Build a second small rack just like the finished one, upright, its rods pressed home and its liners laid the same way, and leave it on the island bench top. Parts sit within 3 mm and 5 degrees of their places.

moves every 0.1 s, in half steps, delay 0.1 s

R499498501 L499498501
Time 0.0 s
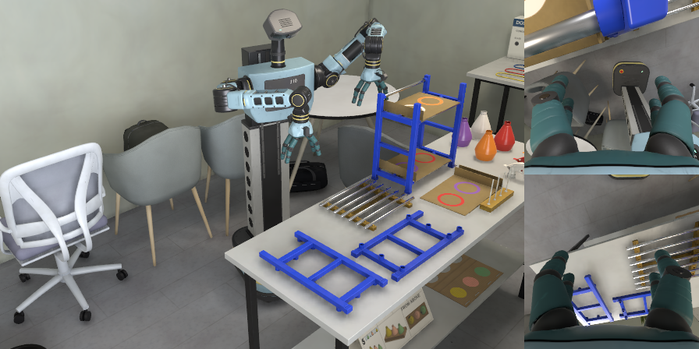C528 R526708680500600499591500542112t519434631i519566631m481566631r481434631e458664713 L603684753501600499409500458112t519566631i519434631m481434631r481566631e616633828

R489504503500496500500 L499496501
R472512507500490500500 L499492501
R441528514499480501500 L497486503
R406544520499468504500 L497476503
R378558525500458506500 L494464503
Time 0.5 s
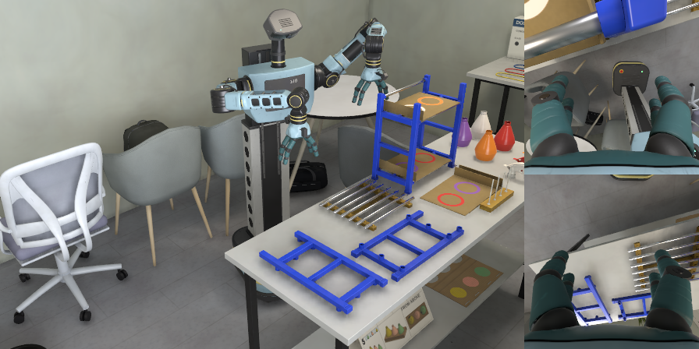C528 R523710681500600498589500546112t519434631i519566631m481566631r481434631e454665713 L603683753501600499409500458112t519566631i519434631m481434631r481566631e615633828

R363564530500452506500 L496454502
R357568530502448507500 L496444502
R354568533500448508500 L499438501
R356568534500446508500 L499432504
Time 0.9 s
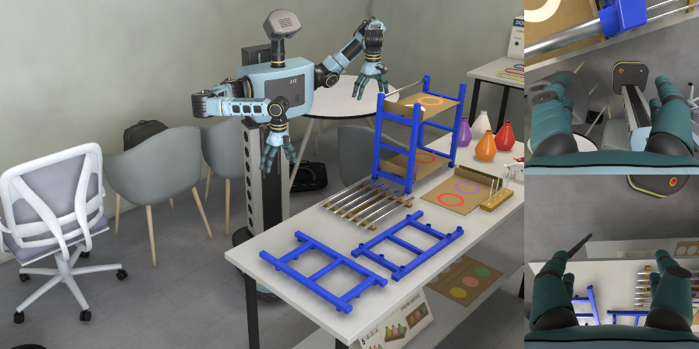C528 R500721685498600497572503569112t519434631i519566631m481566631r481434631e429672718 L603675753501600499409500458112t519566631i519434631m481434631r481566631e613630828

R357566533500448508500 L499432504
R357568533500448508500 L499436510
R356566531500448508500 L500442518t500499500i500501500m500501500r500499500
R357566533499448507500 L499452528499502499500t500488500i500512500m500512500r500488500
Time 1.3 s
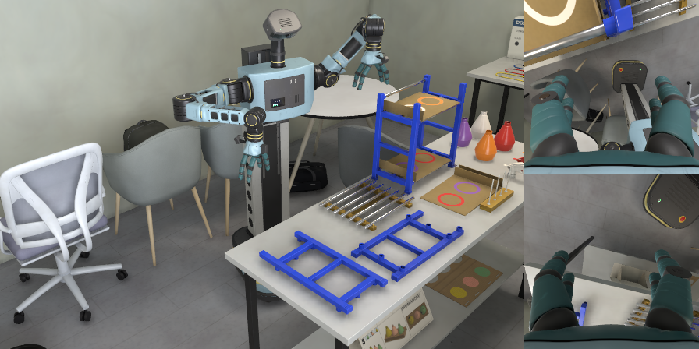C528 R480731689495600496552506585112t519434631i519566631m481566631r481434631e415676726 L603665753501600499409500458112t519566631i519434631m481434631r481566631e611628827

R357566533499448507500 L493464537
R360568533499448507500 L484476545497502500500t500489500i500511500m500511500r500489500
R360568533500448508500 L476484551499502501500t500489500i500511500m500511500r500489500
R359568531499448510500e448516615 L470490554t500489500i500511500m500511500r500489500
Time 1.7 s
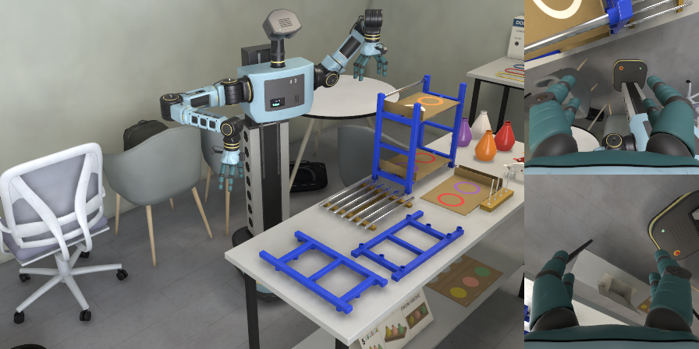C528 R454743694494600493521508597112t519434631i519566631m481566631r481434631e398681748 L601658759501600497409500458091t519553631i519446631m481446631r481554631e610628832

R357566533498448509500 L465496557t500489500i500511500m500511500r500489500
R357566533499448507500 L465500557t500489500i500511500m500511500r500489500
R357566533499448507500 L467502557503498500500t500489500i500511500m500511500r500489500
R359566531498448509500 L474502549t500489500i500511500m500511500r500489500
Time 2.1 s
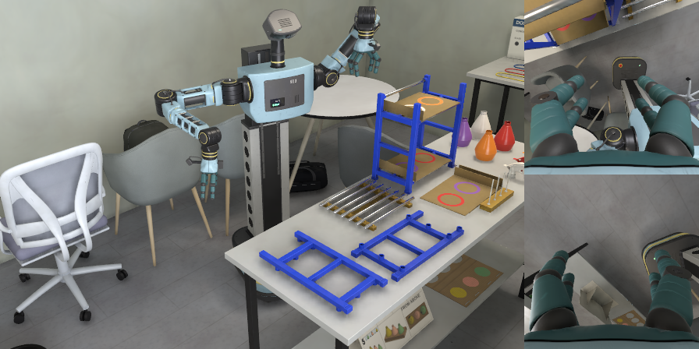C528 R433753698493599491496509600112t519434631i519566631m481566631r481434631e392683762 L596658766501600497409499459068t519541631i519457631m481457631r481543631e611629838

R360566530498448509500e491496581 L482502543503498500500t500488500i500511500m500511500r500489500
R380556526499456507500 L489502533t500488500i500512500m500512500r500488500
R405544522497466506500 L494502524t500488500i500512500m500512500r500488500
R438528514499478504500 L497502516t500494499i500512499m500512499r500488499
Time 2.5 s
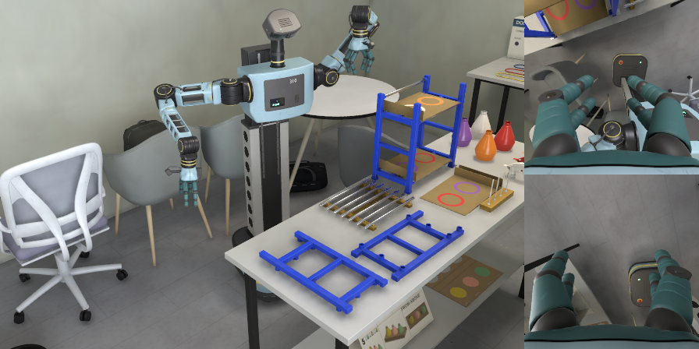C528 R411764703492599488468509594112t519434631i519566631m481566631r481434631e390682775 L593658774501600498409500458041t519527632i519470632m481470632r481530632e611630842

Lt500496499i500506499m500506499r500494499
Lt500498499
Lt500494499i500506498m500506498r500494498
Lt500501500i500501500m500501500r500500501
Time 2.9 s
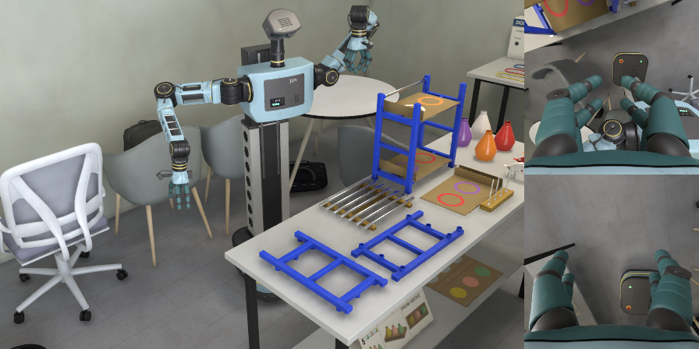C528 R403767704492599487458508591112t519434631i519566631m481566631r481434631e390681778 L592658775501600498409500458024t519519631i519479631m481479631r481521631e612631844

Lt500497499i500507498m500507498r500493498
Lt500501501i500499501m500499501r500501501
Lt500496499i500504499m500504499r500495498
L502500504t500502501i500498501m500498501r500502501
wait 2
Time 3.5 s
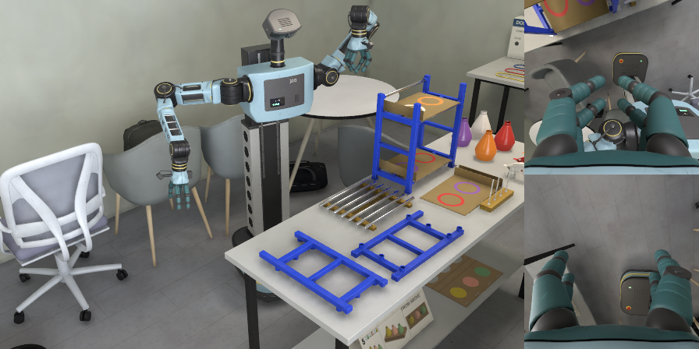C528 R403767704491599487459508591112t519434631i519566631m481566631r481434631e390681778 L592658775501600498409500458017t519517630i519483630m481483630r481517630e612631844

L502498504
hold
hold
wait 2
B504497497
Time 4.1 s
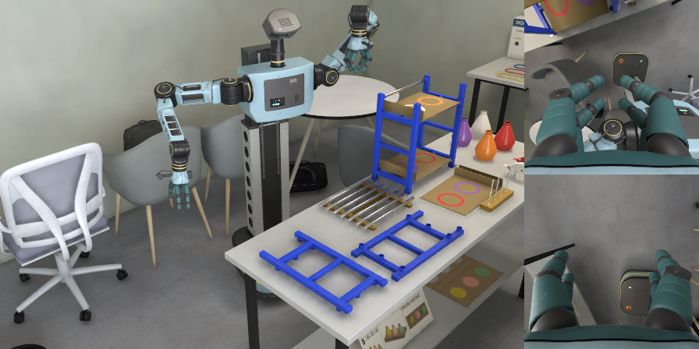C528 R403767704491599487459508591112t519434631i519566631m481566631r481434631e390681778 L592658776501600498409500458021t519519631i519482631m481482631r481518631e612631844

B510492492
R500500500 B517486487
B524481483
B530476478
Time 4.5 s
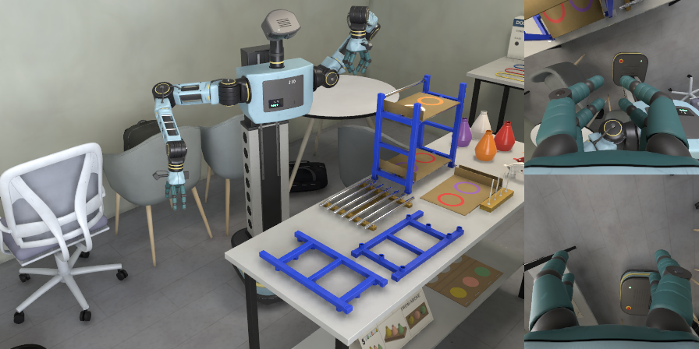C528 R399767701491599487461509592112t519434631i519566631m481566631r481434631e388681776 L590658768501600498408500460021t519519631i519482631m481482631r481518631e611631837

B535471473
B540467469
L499500499 B545464466
B548460464
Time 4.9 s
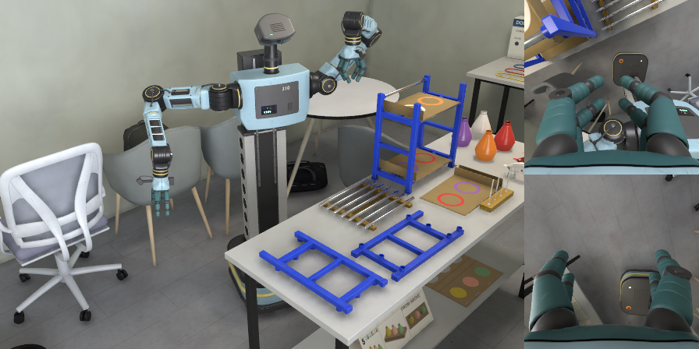C528 R384767691490599488469508595112t519434631i519566631m481566631r481434631e380681767 L579658741501600498405500468021t519519631i519482631m481482631r481518631e607631810

B551457461
B553456459
B554455459
B555454459
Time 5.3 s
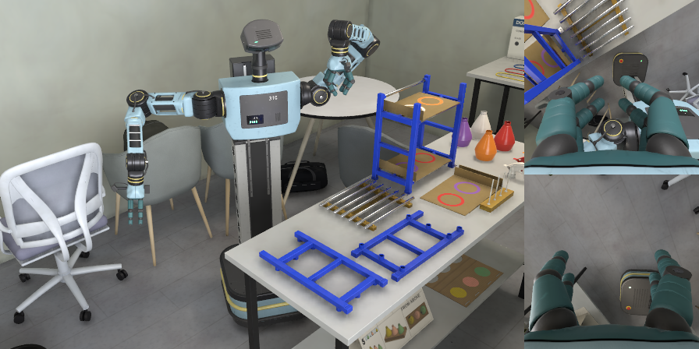C528 R361767678489599489480508598112t519434631i519566631m481566631r481434631e367681755 L561658704501600498402500480021t519519631i519482631m481482631r481518631e597631772

B555455459
B553456459
B550458461
B548460463
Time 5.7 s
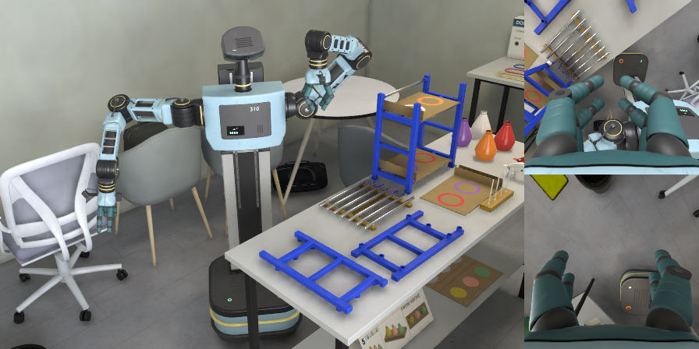C528 R333767666487599491494508599112t519434631i519566631m481566631r481434631e347681741 L535658665500600498400500493021t519519631i519482631m481482631r481518631e578631723

B544463466
B540467470
B535472474
B529477478
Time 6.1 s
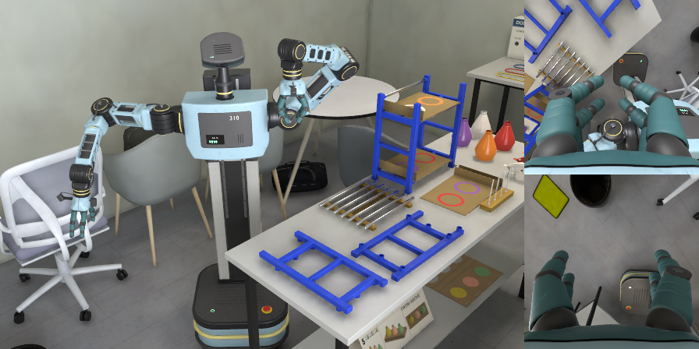C528 R314768661487599492503508600112t519434631i519566631m481566631r481434631e334681734 L514658642500600498400501502021t519519631i519482631m481482631r481518631e562631695

B523481482
B517486487
B510492493
hold
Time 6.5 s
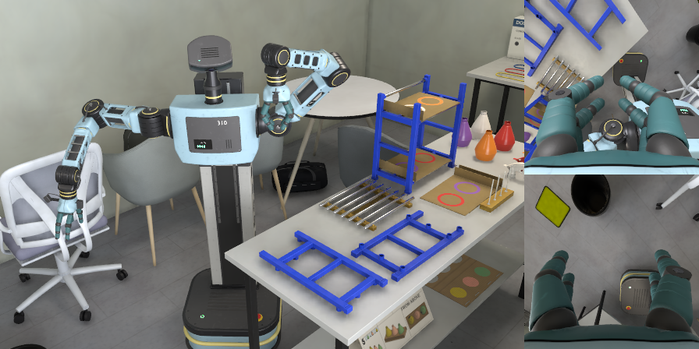C528 R305767660486599493507508599112t519434631i519566631m481566631r481434631e329681732 L505658632500600498400500506021t519519631i519482631m481482631r481518631e556631684

hold
L511498502500498508500 B500500500
L514496494502494518500
L520494483503488535500
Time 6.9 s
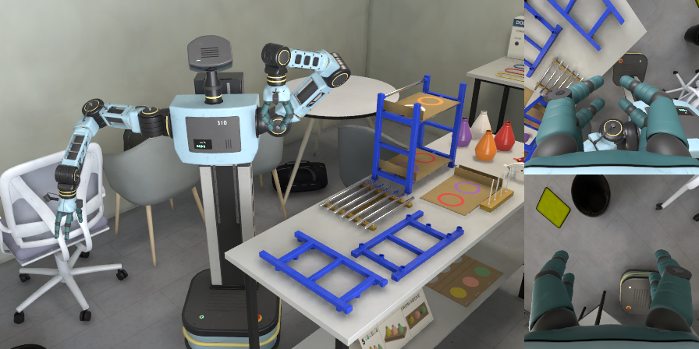C528 R305767660486599493507508599112t519434631i519566631m481566631r481434631e328681731 L506658632497600498400497505021t519519631i519482631m481482631r481518631e556632683

L533494479505482551500
L543492477507480561500
L548492476508478566500
L547492475509478568500
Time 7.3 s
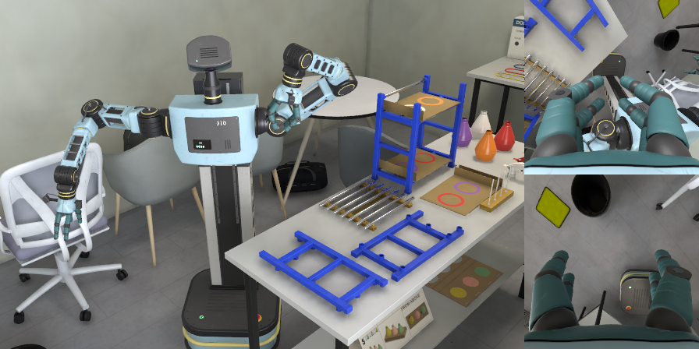C528 R305767660486599493507508599112t519434631i519566631m481566631r481434631e328681731 L510657628467594500406467495021t519519631i519482631m481482631r481518631e564643683

L546492476508476569500
L544492475506476568500
L544492475506476568500
L544492475508476566500
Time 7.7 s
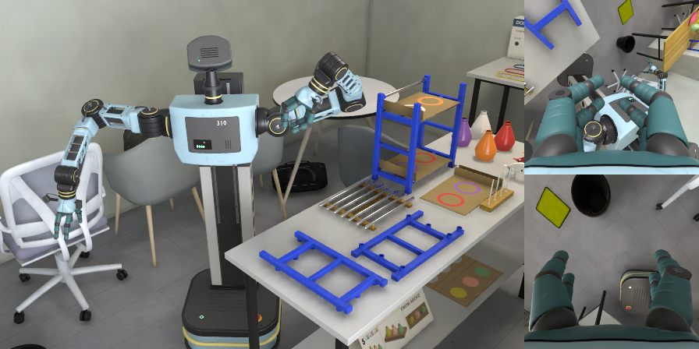C528 R305767660486599493507508599112t519434631i519566631m481566631r481434631e328681731 L516655624437578498424438483021t519519631i519482631m481482631r481518631e571655683

L543494474509478568500
L541494475508478569500
L540494474508478569500
L540494474508478569500
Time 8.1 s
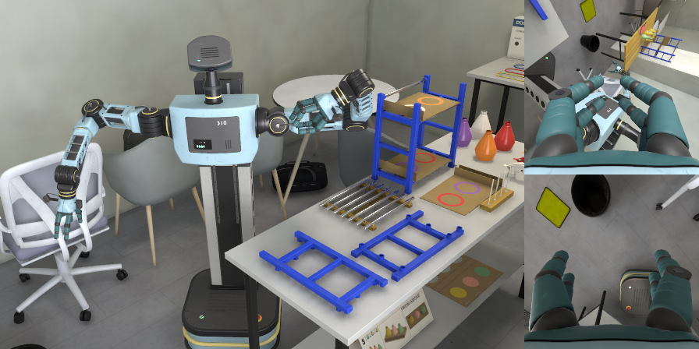C528 R305767660486599493507508599112t519434631i519566631m481566631r481434631e328681731 L522654620413549491455415471021t519519631i519482631m481482631r481518631e575674682

L538494475508476569500e485622492
L540494477508476569500
L540494477508476569500
L540494477508476569500
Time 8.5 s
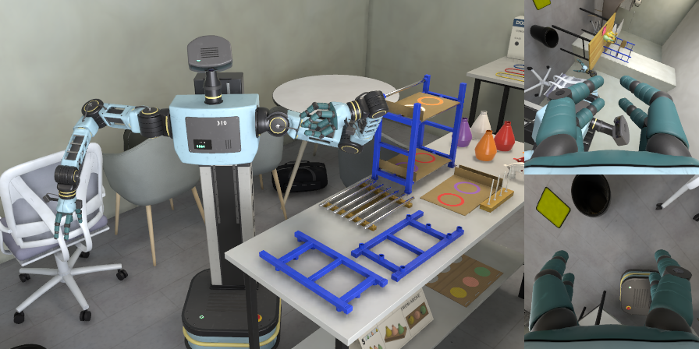C528 R305767660486599493507508599112t519434631i519566631m481566631r481434631e328681731 L528652615403509478499407463021t519519631i519482631m481482631r481518631e572699680

L539494478508478569500
L539494478508478569500
L537494477508478569500
L536494478506476568500
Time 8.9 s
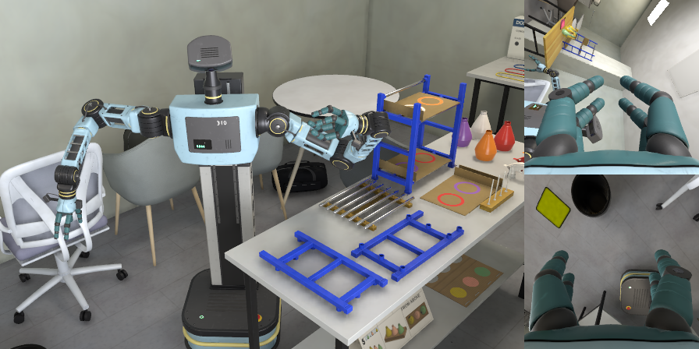C528 R305767660486599493507508599112t519434631i519566631m481566631r481434631e328681731 L534650610410474466539416462021t519519631i519482631m481482631r481518631e565715682

L534494477506476568500
L536492478508476569500
L534492477508476569500
L534492477508476569500
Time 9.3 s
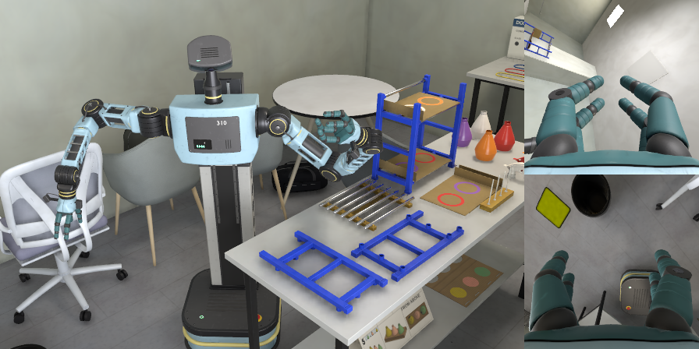C528 R305767660486599493507508599112t519434631i519566631m481566631r481434631e328681731 L540648606431445453571439466021t519519631i519482631m481482631r481518631e556727685

L534494477508476569500
L539498478511478569500
L544504481513478569500
L555514487520482567500
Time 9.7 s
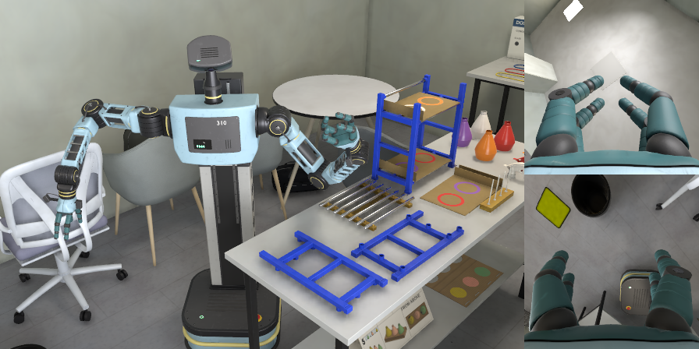C528 R305767660486599493507508599112t519434631i519566631m481566631r481434631e328681731 L547647602462428442592472474021t519519631i519482631m481482631r481518631e547736687

L561522495526484561500
L548518500519490544500
L529512504513494525500
hold
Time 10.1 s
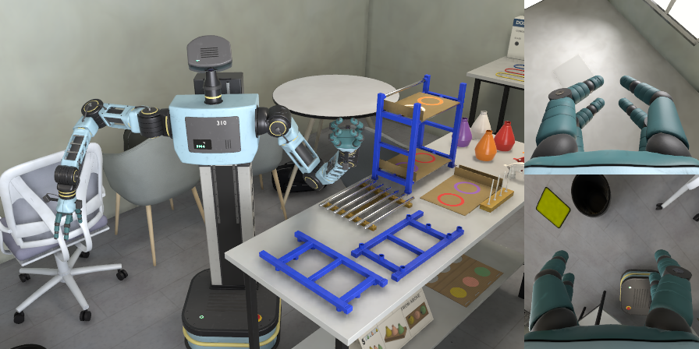C528 R305767660486599493507508599112t519434631i519566631m481566631r481434631e328681731 L555649601486428432598501479021t519519631i519482631m481482631r481518631e544738693

hold
hold
hold
L524510500509496519500
L547520499520492540500
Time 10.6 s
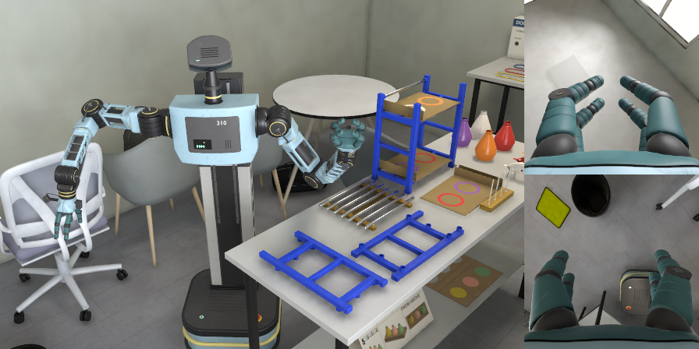C528 R305767660486599493507508599112t519434631i519566631m481566631r481434631e328681731 L555650601488428431598503479021t519519631i519482631m481482631r481518631e544737694

L564526501530490554500
L571528502534488561500
L574530499534488563500
L575530498534486563500
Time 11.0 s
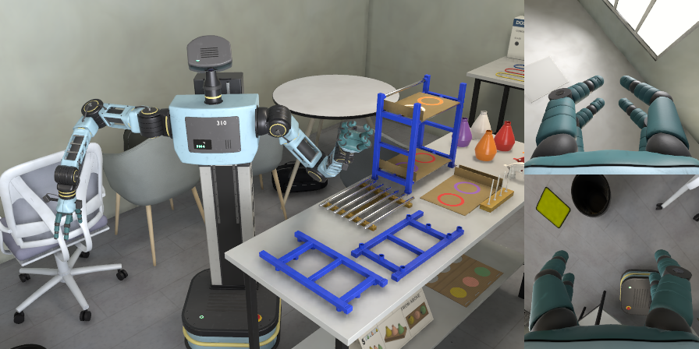C528 R305767660486599493507508599112t519434631i519566631m481566631r481434631e328681731 L566654600511440421593533487021t519519631i519482631m481482631r481518631e552730706

L575532498536486565500
L575532498536486565500
L572534498536488565500
L572538501536488565500
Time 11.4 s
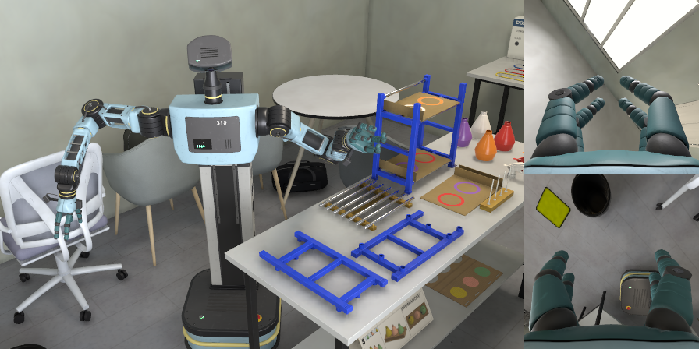C528 R305767660486599493507508599112t519434631i519566631m481566631r481434631e328681731 L579659599534464413576565503021t519519631i519482631m481482631r481518631e561716713

L569548511537486563500
L562560527539486562500
L557574541540486560500e502488513
L555584552540486560500e495502512
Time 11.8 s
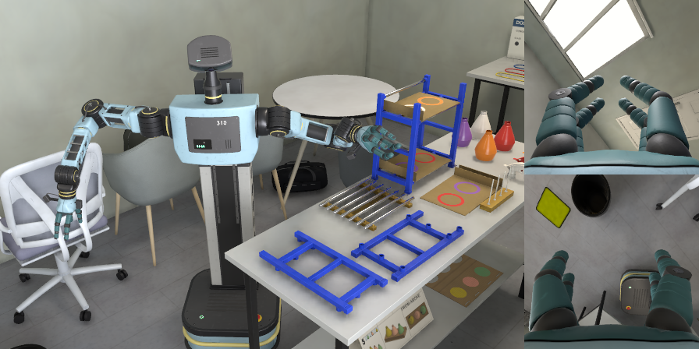C528 R305767660486599493507508599112t519434631i519566631m481566631r481434631e328681731 L590668601547497412549584523021t519519631i519482631m481482631r481518631e565708716

L554590560540486560500
L554592562541486562500e496504504
L554594562541488562500e500506494
L554592562541488562500
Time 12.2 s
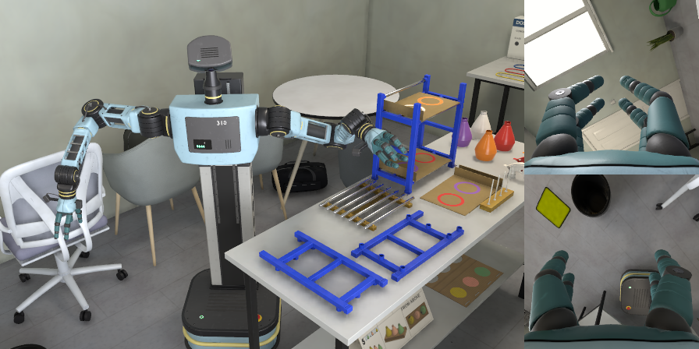C528 R305767660486599493507508599112t519434631i519566631m481566631r481434631e328681731 L599681609549527417521588542021t519519631i519482631m481482631r481518631e564709717

L553594564540486560500
L551594565541484559500
L542596576544480556500
L531596585547478553500e507488495
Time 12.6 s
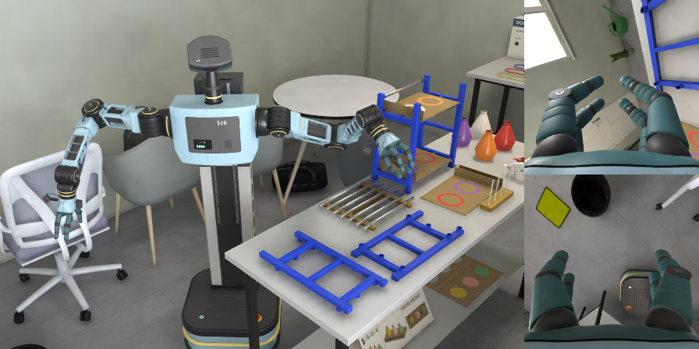C528 R305767660486599493507508599112t519434631i519566631m481566631r481434631e328681731 L607697620540560430489578561021t519519631i519482631m481482631r481518631e564709716

L519598595551474548500e503498497
L511602601553472545500
L507604606555472544500
L505604607553470543500
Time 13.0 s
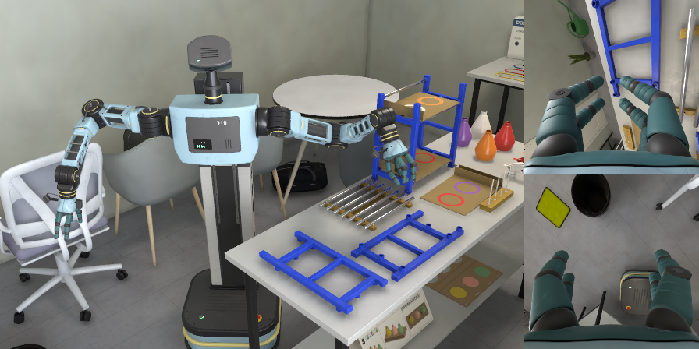C528 R305767660486599493507508599112t519434631i519566631m481566631r481434631e328681731 L611716637525587457459549576021t519519631i519482631m481482631r481518631e564708717

L505604607553470543500
L505602605552472541500
L506586586543476533500
L505564563532482524500
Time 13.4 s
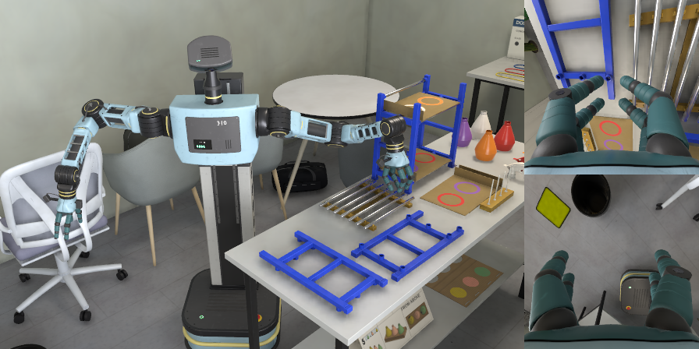C528 R305767660486599493507508599112t519434631i519566631m481566631r481434631e328681731 L612731652509598483441519578021t519519631i519482631m481482631r481518631e564707718

L503536538520490513500
L501518520
hold
hold
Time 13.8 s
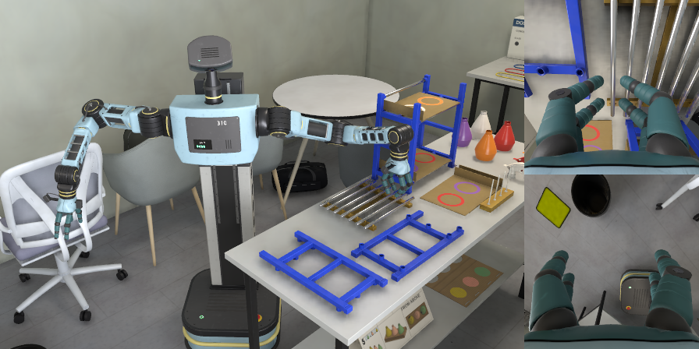C528 R305767660486599493507508599112t519434631i519566631m481566631r481434631e328681731 L612740661499600497434501575021t519519631i519482631m481482631r481518631e565706718

hold
hold
hold
L499500499
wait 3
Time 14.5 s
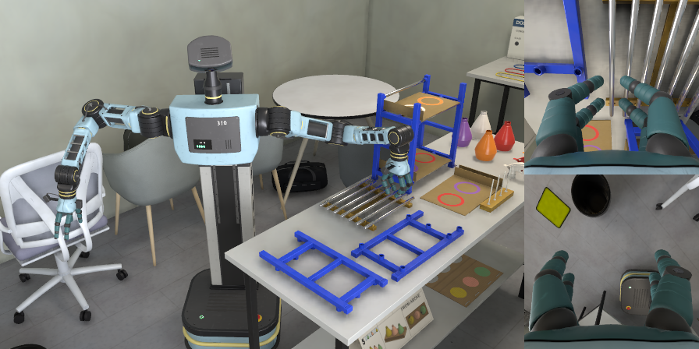C528 R305767660486599493507508599112t519434631i519566631m481566631r481434631e328681731 L612740661499600498434501575021t519519631i519482631m481482631r481518631e565706718

L499508499
L499518499
L497538500
L497554500e493506507
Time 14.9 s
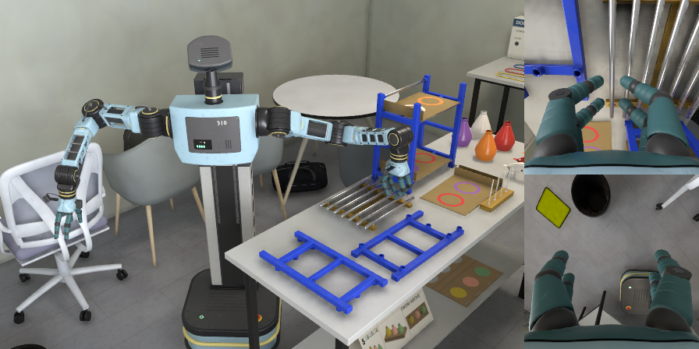C528 R305767660486599493507508599112t519434631i519566631m481566631r481434631e328681731 L612743661499600498434501575021t519519631i519482631m481482631r481518631e564707718

L497566500501500501500
L499570499
L499564499
L499556499
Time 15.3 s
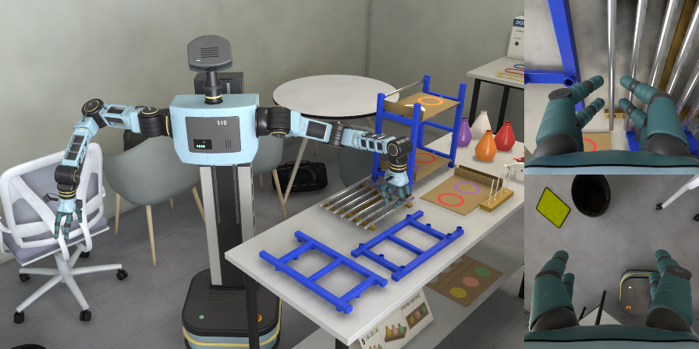C528 R305767660486599493507508599112t519434631i519566631m481566631r481434631e328681731 L612753660498600499434499575021t519519631i519482631m481482631r481518631e563708719

L499540501
L499528501
hold
hold
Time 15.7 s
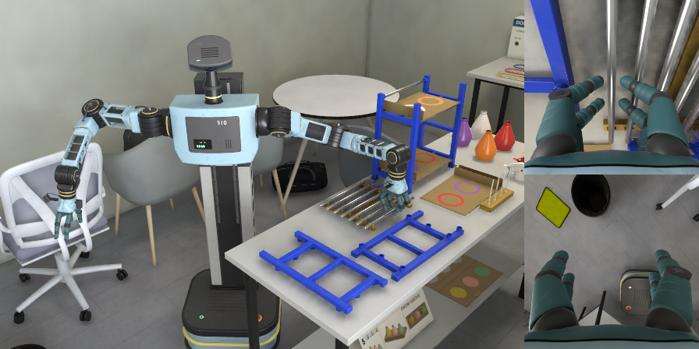C528 R305767660486599493507508599112t519434631i519566631m481566631r481434631e328681731 L612759660499600499434500575021t519519631i519482631m481482631r481518631e563710719

L500502500
hold
Lt500495500i500504500m500504500r500495500
hold
Lt500495500i500504500m500504500r500495500
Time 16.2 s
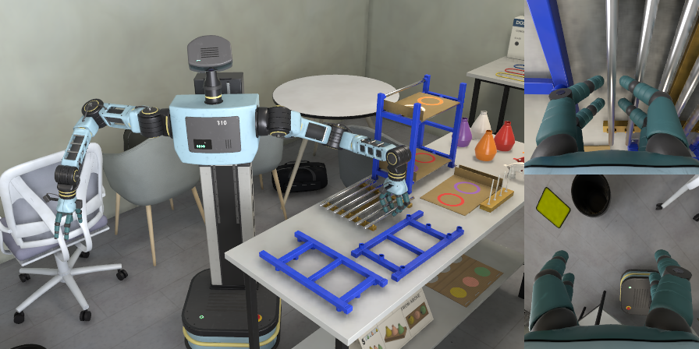C528 R305767660486599493507508599112t519434631i519566631m481566631r481434631e328681731 L612759660499600499434500575015t519515631i519484631m481484631r481516631e562710719

Lt500495500i500504500m500504500r500495500
Lt500495500i500504500m500504500r500495500
Lt500499500i500504500m500504500r500495500
Lt500498499i500502499m500502499r500498499
Lt500494497i500507497m500507497r500492496
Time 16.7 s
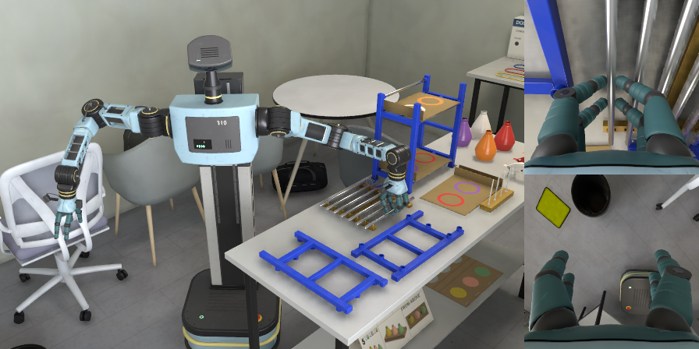C528 R305767660486599493507508599112t519434631i519566631m481566631r481434631e328681731 L612759660499600499434500575009t519512631i519487631m481487631r481512632e562710719

Lt500490496i500512495m500512495r500487494
Lt500490496i500514494m500514494r500485493
hold
hold
L501486499
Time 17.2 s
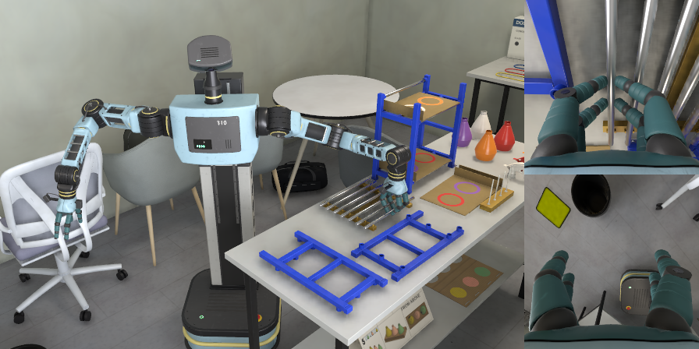C528 R305767660486599493507508599112t519434631i519566631m481566631r481434631e328681731 L612759661499600499434500575007t519511631i519488631m481488631r481511631e562710719

L501470499497500500500
L502442489492498503500
L499422475485496508500
L496412445472490516500
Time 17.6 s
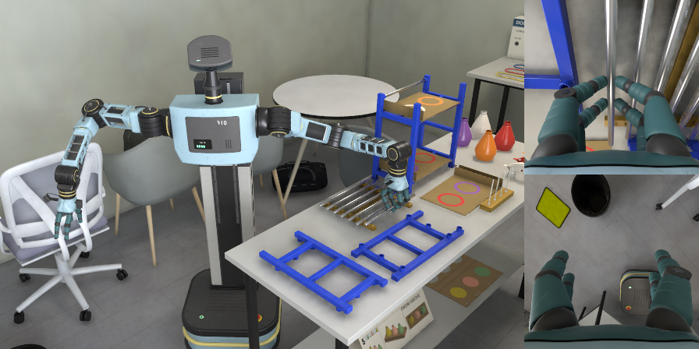C528 R305767660486599493507508599112t519434631i519566631m481566631r481434631e328681731 L612752659497600495433502574007t519511631i519488631m481488631r481511631e563709718

L490410418460484523500
L489412399450480528500e517504454
L487414389443478530500e515504451
L486414385442478531500e512508451
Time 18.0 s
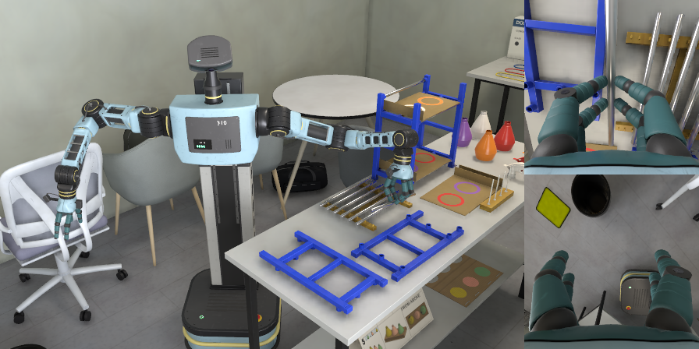C528 R305767660486599493507508599112t519434631i519566631m481566631r481434631e328681731 L610738644486595471425509566007t519511631i519488631m481488631r481511631e566709711

L484416383441478533500e506512452
L483422382439478534500e502518453
L480430382438478533500
L480448382438476533500
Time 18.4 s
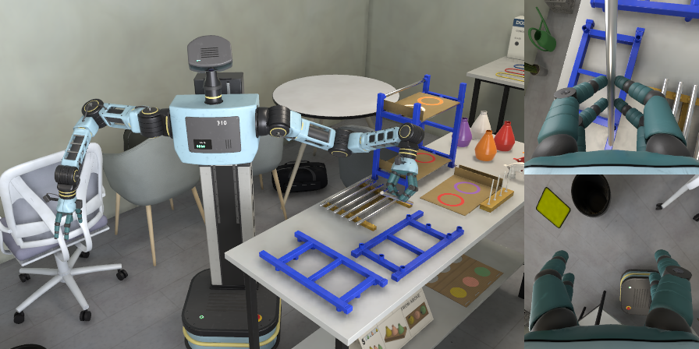C528 R305767660486599493507508599112t519434631i519566631m481566631r481434631e328681731 L607726627476579444417513554007t519511631i519488631m481488631r481511631e567711705

L480466382438476533500
L481482381439476534500
L481488381439476534500
L480490379438476533500
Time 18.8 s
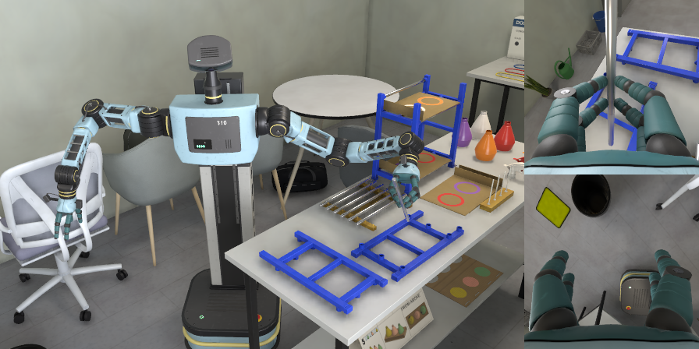C528 R305767660486599493507508599112t519434631i519566631m481566631r481434631e328681731 L604720605473548416408512537007t519510631i519488631m481488631r481511631e563719696

L480492379439476531500
L480496385443478530500
L480504391448480528500e447550433
L484518407457482523500
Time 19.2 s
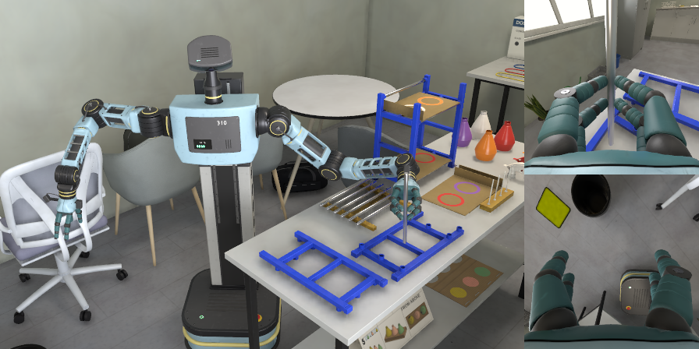C528 R305767660486599493507508599112t519434631i519566631m481566631r481434631e328681731 L601718586478515404403505523007t519510631i519488631m481488631r481511631e556728686

L486528426468486517500
L489530447479490511500
L491526465
L493516481
